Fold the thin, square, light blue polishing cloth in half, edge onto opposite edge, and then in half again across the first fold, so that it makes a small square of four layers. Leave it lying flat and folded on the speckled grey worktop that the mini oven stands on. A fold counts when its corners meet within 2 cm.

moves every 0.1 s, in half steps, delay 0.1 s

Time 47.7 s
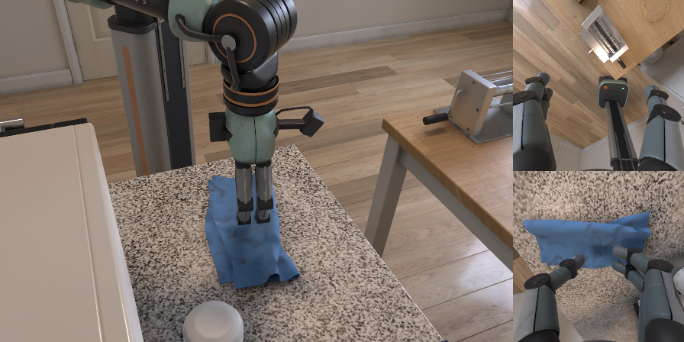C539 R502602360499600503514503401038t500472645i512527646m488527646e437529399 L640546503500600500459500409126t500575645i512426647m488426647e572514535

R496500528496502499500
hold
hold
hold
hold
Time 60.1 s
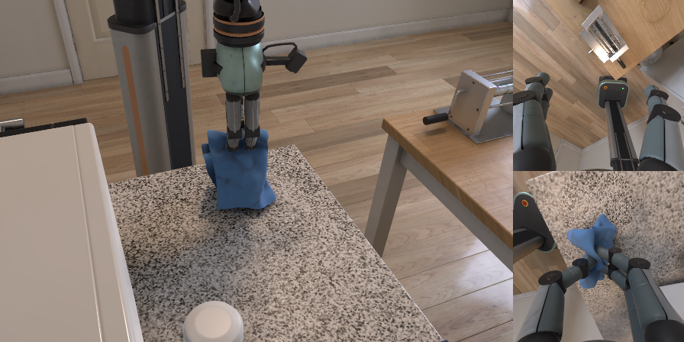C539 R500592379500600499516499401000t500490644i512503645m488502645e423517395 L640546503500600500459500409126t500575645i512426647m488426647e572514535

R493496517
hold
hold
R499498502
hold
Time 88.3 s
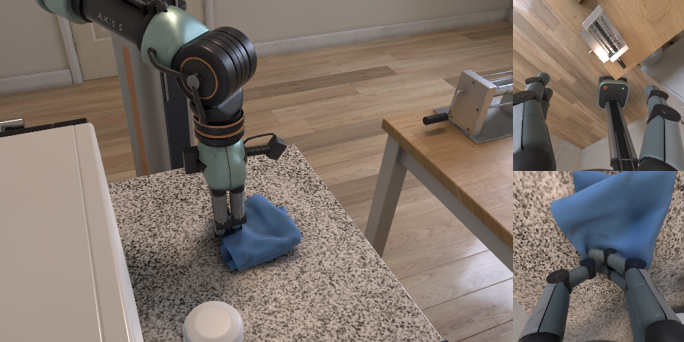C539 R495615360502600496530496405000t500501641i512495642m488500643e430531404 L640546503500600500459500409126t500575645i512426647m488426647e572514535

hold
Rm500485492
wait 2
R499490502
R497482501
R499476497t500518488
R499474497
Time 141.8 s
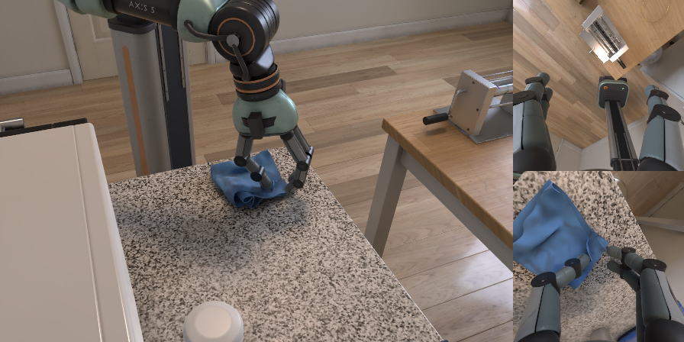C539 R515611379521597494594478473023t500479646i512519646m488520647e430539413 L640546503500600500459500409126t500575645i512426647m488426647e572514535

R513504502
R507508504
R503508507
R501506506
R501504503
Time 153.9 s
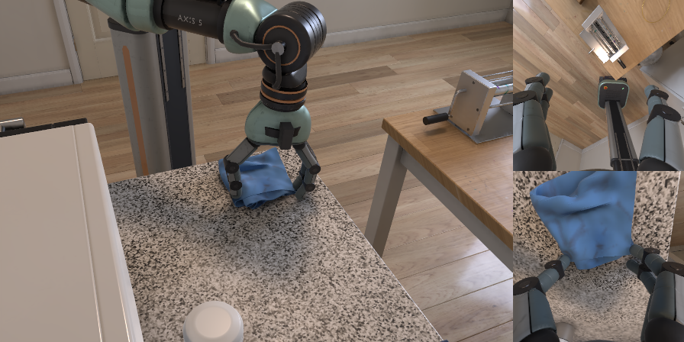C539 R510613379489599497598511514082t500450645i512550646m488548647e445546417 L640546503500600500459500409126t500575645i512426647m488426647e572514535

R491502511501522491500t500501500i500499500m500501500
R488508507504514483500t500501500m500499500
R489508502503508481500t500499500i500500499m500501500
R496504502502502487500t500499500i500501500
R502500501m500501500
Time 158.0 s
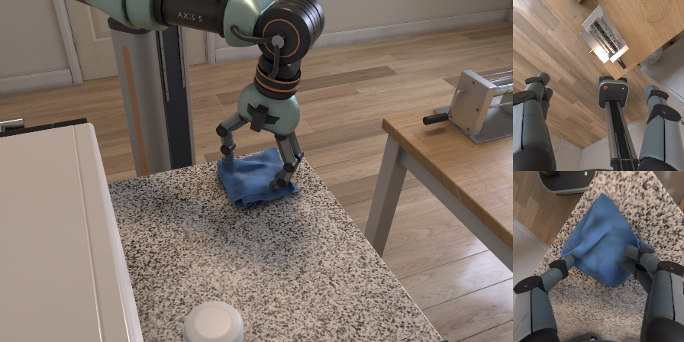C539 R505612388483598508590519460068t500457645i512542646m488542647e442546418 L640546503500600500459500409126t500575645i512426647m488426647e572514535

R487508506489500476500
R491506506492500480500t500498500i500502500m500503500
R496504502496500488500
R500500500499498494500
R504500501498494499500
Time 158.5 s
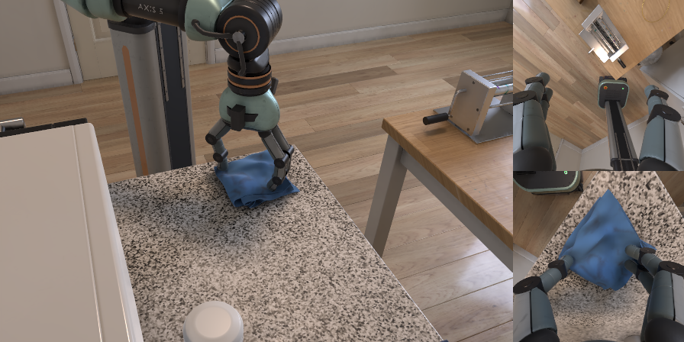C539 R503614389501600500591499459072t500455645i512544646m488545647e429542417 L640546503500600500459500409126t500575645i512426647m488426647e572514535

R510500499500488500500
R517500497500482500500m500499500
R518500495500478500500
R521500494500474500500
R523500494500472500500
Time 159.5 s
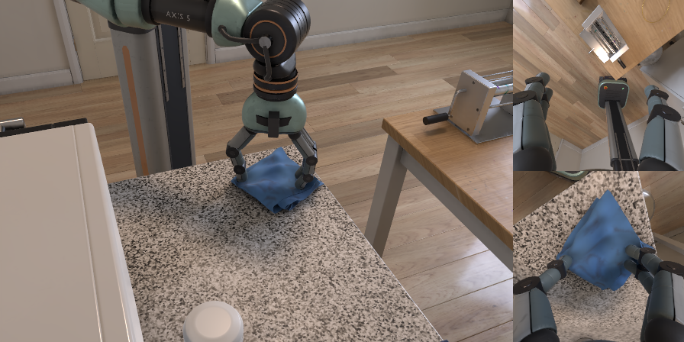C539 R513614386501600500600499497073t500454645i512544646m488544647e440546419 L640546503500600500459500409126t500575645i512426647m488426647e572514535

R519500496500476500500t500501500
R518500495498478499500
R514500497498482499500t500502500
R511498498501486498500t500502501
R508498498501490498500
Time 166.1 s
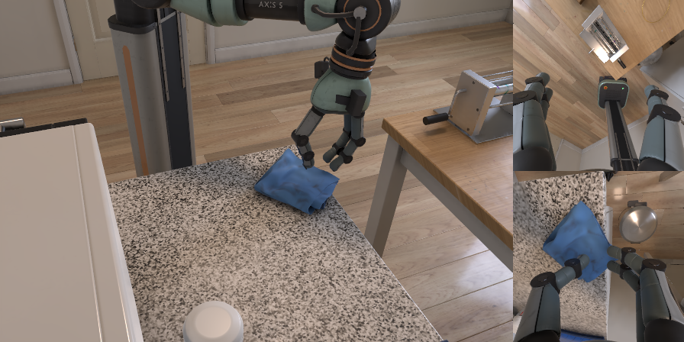C539 R530607389486599494593515535024t500479646i512520646m488520646e469552430 L640546503500600500459500409126t500575645i512426647m488426647e571514535

R455476477506500484500m500509500
R458486479505500489500
R465492484504500491500
R473496489503500492500
R478498493503500495500i500501500
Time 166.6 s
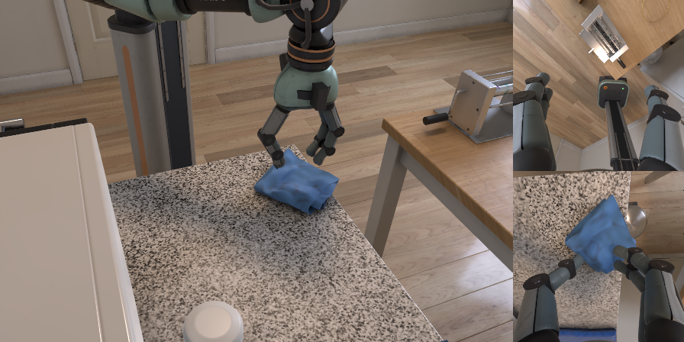C539 R520603384498600499594502535041t500470646i512528646m488529647e449547418 L640546503500600500459500409126t500575645i512426647m488426647e572514535

R488498497
hold
hold
R489504505500494500500t500505500i500492500m500492500
R479510506501486498500i500490500m500490500
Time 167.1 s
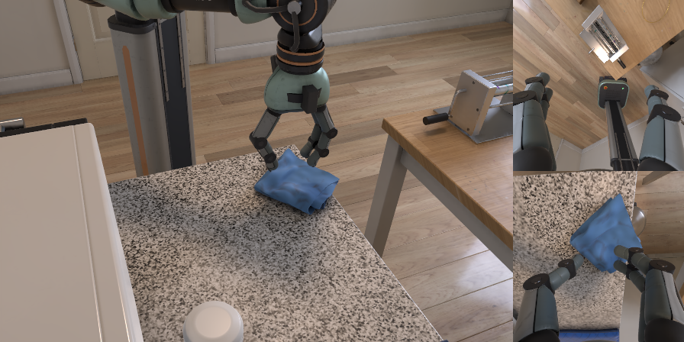C539 R519603383500600500593500536042t500470646i512529646m488529647e445545415 L640546503500600500459500409126t500575645i512426647m488426647e572514535

R477514506501480498500t500505500i500495500m500495500
R478518504499480497500t500505500i500495500m500495500
R481522504499480497500t500505500
R485522504501480498500t500503499m500497499
R489522505501486498500t500508497i500493498m500493498
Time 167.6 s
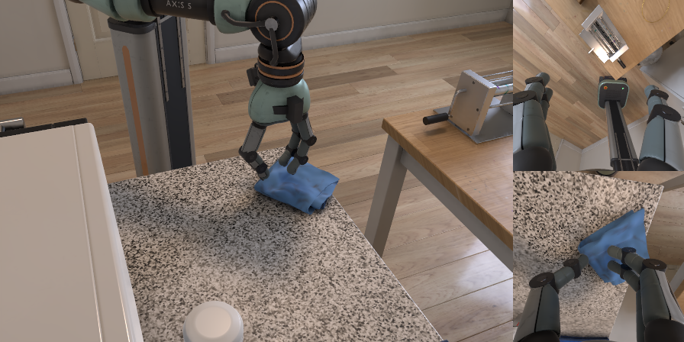C539 R513608384502600501585498552024t500478645i512520647m488520647e439543415 L640546503500600500459500409126t500575645i512426647m488426647e571514535

R492522504t500502500i500498500m500498500
R495518504t500506499i500496499m500496499
R496514502t500498502i500503501m500503501
R499508502
R499504502
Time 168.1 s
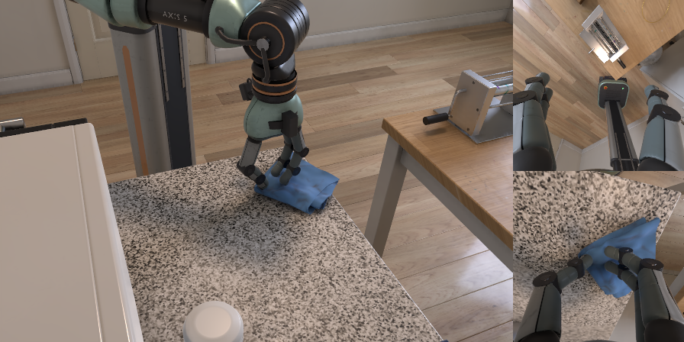C539 R512614385502600501583497556018t500482645i512517646m488517646e439545417 L640546503500600500459500409126t500575645i512426647m488426647e572514535

Rt500497501
R496502499
R488502497
R475502491t500496500
R462502484t500496501
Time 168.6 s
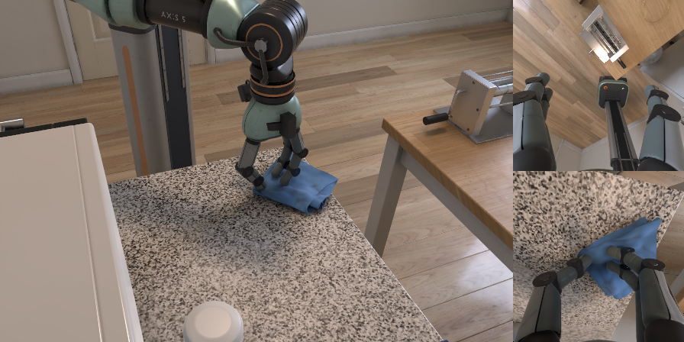C539 R511614384502600501583497556019t500482645i512519646m488519646e438544417 L640546504500600500459500409126t500575645i512426647m488426647e572514535

R453500481
R447500479t500496501
R447500479t500496501
R453500481
R459500482
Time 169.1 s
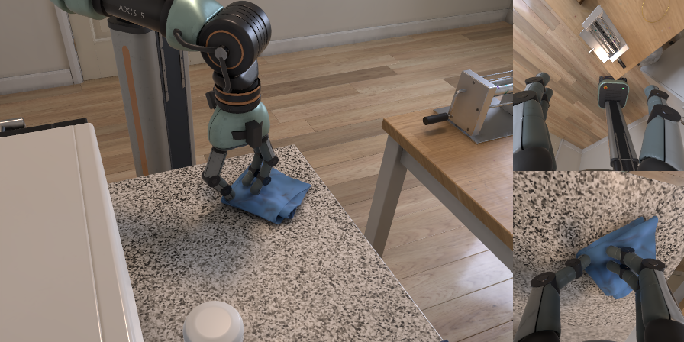C539 R499614378502600501583498556021t500480645i512519646m488519646e428536410 L640546503500600500459500409126t500575645i512426647m488426647e572514535

R467502488
R477500492t500497501
R485492497t500497502
R496482499
R504466501500508500500
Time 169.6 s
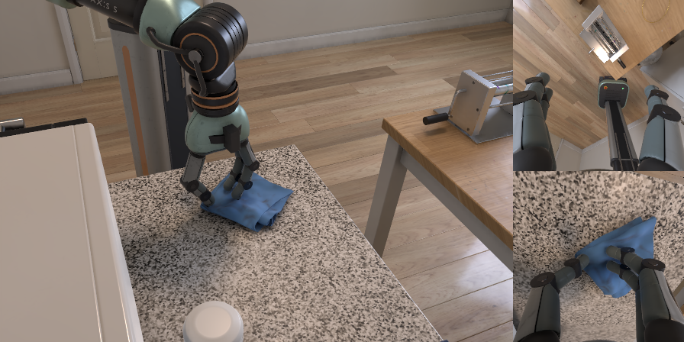C539 R493613376502600501583497556024t500478646i512519646m488519646e423529405 L640546503500600500459500409126t500575645i512426647m488426647e572514535

R515450496499516502500t500502499
R532450488499522502500t500503499
R545458482499522502500
R548474482499518502500
R544484484499514502500
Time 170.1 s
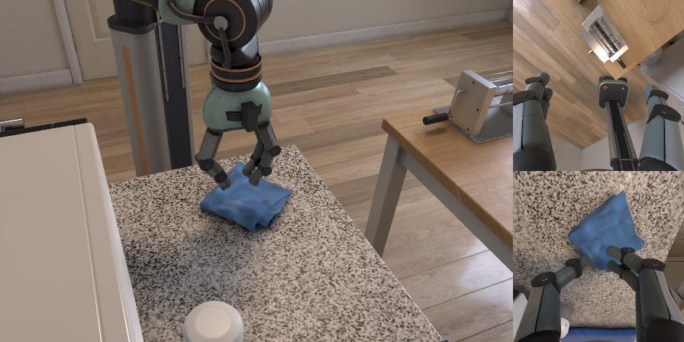C539 R501602372501600500591499542022t500479646i512519647m488519646e426527401 L640546503500600500459500409126t500575645i512426647m488426647e572514535

R535490487499510502500
R527494492499506502500
R514496497
hold
hold
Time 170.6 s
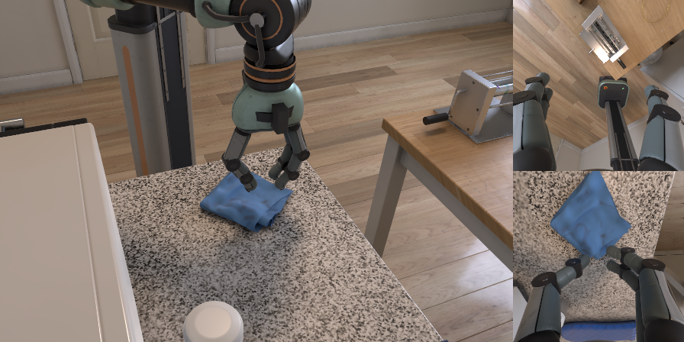C539 R508601369500600500594500535022t500479646i512519647m488519646e437534404 L640546503500600500459500409126t500575645i512426647m488426647e572514535

hold
hold
R500482507498500499500t500492500i500508500m500508500
R501462513497500498500t500484500i500517500m500517500
R502446523492500497500t500483500i500518500m500518500
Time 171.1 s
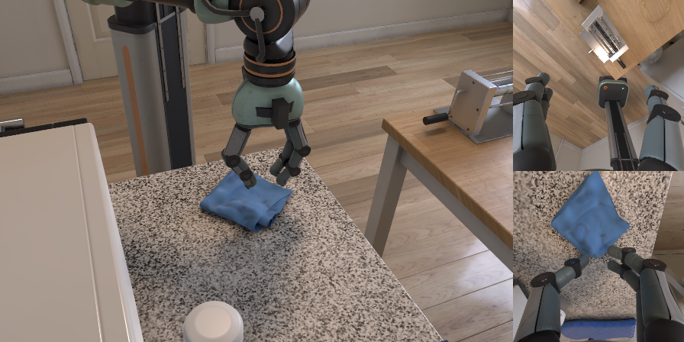C539 R509597370501600499593500536035t500473646i512525647m488525647e435532402 L640546503500600500459500409126t500575645i512426647m488426647e572514535

R504440534491500496500
R503438545489500495500
R504442551486500496500
R505450554486500496500
R505458554487502494500
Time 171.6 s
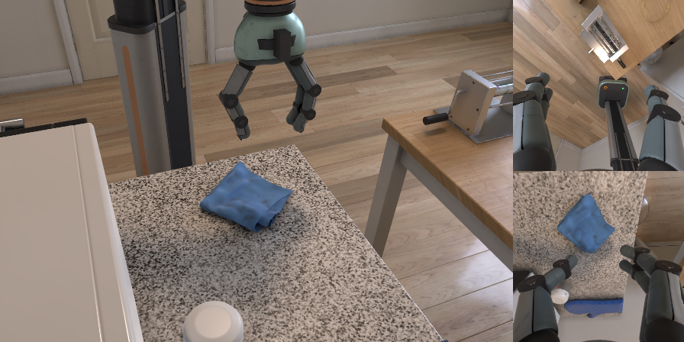C539 R510584380504599488593500536059t500462646i512537647m488538646e429526399 L640546503500600500459500409126t500575645i512426647m488426647e572514535

R503468550489500495500
R503474545489500495500
R503482536491500496500
R501488527494500498500
R499492516
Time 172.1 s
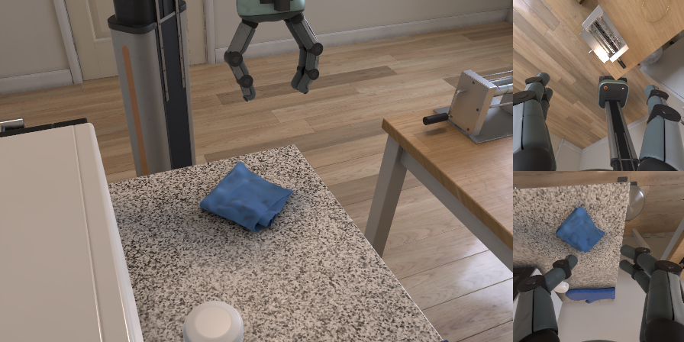C539 R512577391509597478594500535059t500462646i512538647m488538646e428531405 L640546503500600500459500409126t500575645i512426647m488426647e572514535

hold
hold
hold
hold
hold
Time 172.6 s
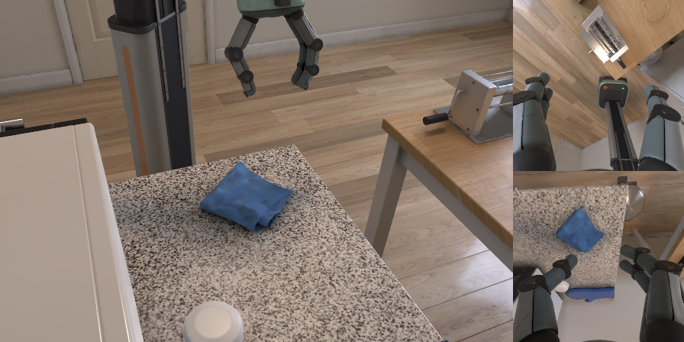C539 R512576392509597478594500535059t500462646i512538647m488538646e428533407 L640546503500600500459500409126t500575645i512426647m488426647e572514535

hold
hold
hold
hold
hold
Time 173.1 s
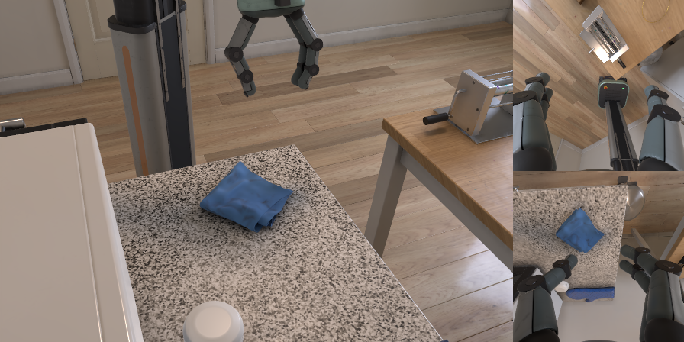C539 R512576392509597478594500535059t500462646i512538647m488538646e428533407 L640546503500600500459500409126t500575645i512426647m488426647e572514535

hold
hold
hold
hold
hold
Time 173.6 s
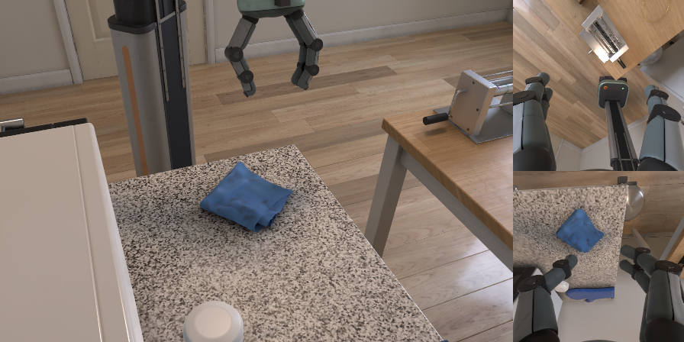C539 R512576392509597478594500535059t500462646i512538647m488538646e428533407 L640546503500600500459500409126t500575645i512426647m488426647e572514535

done
